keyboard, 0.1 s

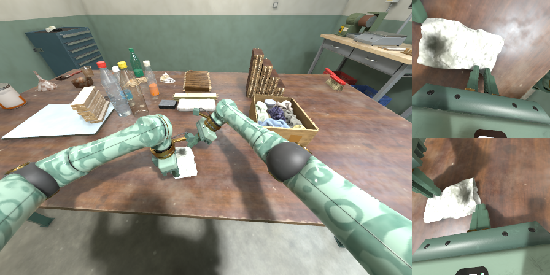R -68 442 411, -69 70 -18, -24 0 97, 0. L -112 443 276, 11 99 2, 27 -1 -96, 13. Camera 1257, 0 70 72, 100 0 0

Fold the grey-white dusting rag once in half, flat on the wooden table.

-
